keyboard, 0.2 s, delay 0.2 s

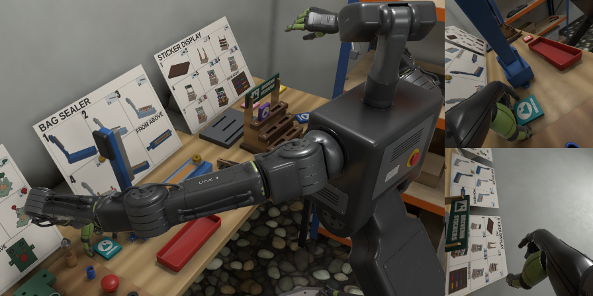R 240 604 1414, -53 56 64, -84 -47 -28, 40, tips 15 9 124, 15 85 126, 6 43 74, -10 40 66, -22 39 60. L -308 931 828, 14 98 -11, -60 0 -80, 41, tips 15 -9 125, 15 -84 126, 6 -44 74, -10 -40 66, -22 -39 60. Base. Camera 946, 0 60 80, 100 0 0

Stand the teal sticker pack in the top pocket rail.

R> x1 L> x40 thumb 2 -26 -6 index 3 25 -6 middle 0 0 -3 ring 0 0 -3 little 1 0 -3
